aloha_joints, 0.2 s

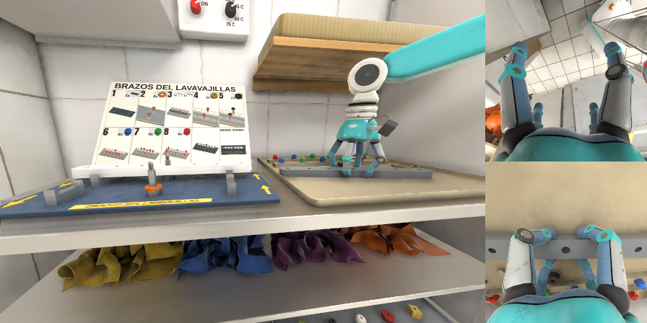R joints 89 114 -96 120 101 -74 14, 326 -502 18, 1 0 -100, 99 13 1, 48, tips 0 -30 123, 31 0 123, 0 31 122, -31 0 123. L joints 80 100 -51 135 -62 95 -32, 296 340 127, -1 0 -100, 0 -100 0, 126, tips 0 73 123, 73 0 123, 0 -73 123, -73 0 123. Torso joints 358. Base. Head -34 12. Camera 155 -53 123, 81 -55 -20, -56 -83 0
[1.400, 1.747, -0.889, 2.362, -1.086, 1.656, -0.559, 1.00, 0.000, 0.073, 0.123, 0.073, 0.000, 0.123, 0.000, -0.073, 0.123, -0.073, 0.000, 0.123, 1.552, 1.986, -1.667, 2.092, 1.772, -1.289, 0.241, 0.38, 0.000, -0.030, 0.123, 0.031, 0.000, 0.123, 0.000, 0.031, 0.122, -0.031, 0.000, 0.123, 0.358, 0.000, 0.000, 0.000, -0.599, 0.203]

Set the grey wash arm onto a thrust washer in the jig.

[1.400, 1.748, -0.889, 2.362, -1.085, 1.656, -0.560, 1.00, 0.000, 0.073, 0.123, 0.073, 0.000, 0.123, 0.000, -0.073, 0.123, -0.073, 0.000, 0.123, 1.570, 2.002, -1.640, 2.106, 1.780, -1.317, 0.246, 0.26, 0.000, -0.014, 0.116, 0.007, 0.000, 0.113, 0.000, 0.008, 0.114, -0.007, 0.000, 0.113, 0.358, 0.000, 0.000, 0.000, -0.598, 0.203]
